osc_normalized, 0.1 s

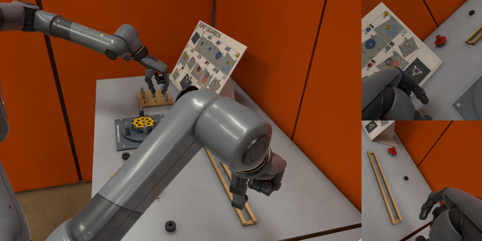R 479 -441 162, 0 0 -100, 96 28 0, 15, tips 17 24 108, 26 68 109, 6 44 75, -13 40 67. L 611 188 90, 0 0 -100, -90 44 0, 9, tips 17 -29 124, 25 -64 125, 6 -44 75, -13 -41 67. Base. Camera 170 -708 559, 44 73 -52, 86 -51 0

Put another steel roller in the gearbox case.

[0.000, 0.000, 0.000, 0.000, 0.000, 0.000, 0.69, 0.000, 0.000, 0.000, 0.000, 0.000, 0.000, 0.000, 0.000, 0.000, 0.000, 0.000, 0.000, 0.094, 0.074, -0.033, 0.000, 0.000, 0.000, 0.82, 0.000, 0.000, 0.000, 0.000, 0.000, 0.000, 0.000, 0.000, 0.000, 0.000, 0.000, 0.000, 0.000, 0.000, 0.000]
